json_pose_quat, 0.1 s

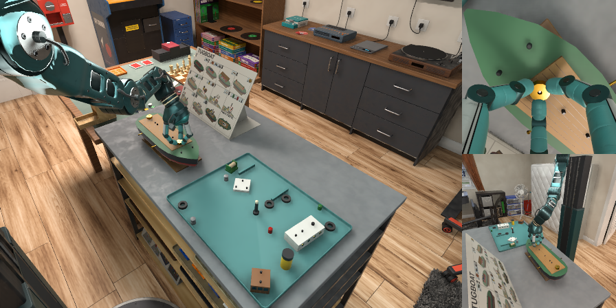R 491 271 937, 1 1 -100, -31 95 0, 18, tips 0 -16 151, 16 9 152, -15 9 152. Base. Camera 42 -527 1586, 52 58 -63, 75 -67 0
{"arm": {"position": [0.491, 0.271, 0.937], "rotation": [0.004, -0.158, 0.987, 0.003], "gripper": 0.018, "thumb": [0.000, -0.016, 0.151], "index": [0.016, 0.009, 0.152], "middle": [-0.015, 0.009, 0.152]}, "base": [0.000, 0.000, 0.000]}

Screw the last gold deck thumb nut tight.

{"arm": {"position": [0.490, 0.272, 0.937], "rotation": [0.005, -0.159, 0.987, 0.004], "gripper": 0.001, "thumb": [0.000, -0.014, 0.150], "index": [0.012, 0.007, 0.150], "middle": [-0.011, 0.007, 0.150]}}
